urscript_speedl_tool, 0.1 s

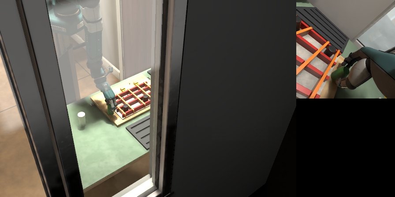R -183 1208 1318, 0 100 -3, 53 -2 -85, 38, tips 15 20 124, 24 73 125, 6 73 125. Base. Camera 1257, 1 66 75, 100 -1 0

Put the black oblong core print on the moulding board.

speedl(in_tool([-0.030, -0.011, -0.126, 0.00, -0.01, 0.05]), a=5)
rq_move(154)
set_thumb([0.000, 0.000, 0.000])
set_index([0.000, 0.000, 0.000])
set_middle([0.000, 0.000, 0.000])
set_base([0.000, 0.000, 0.00])
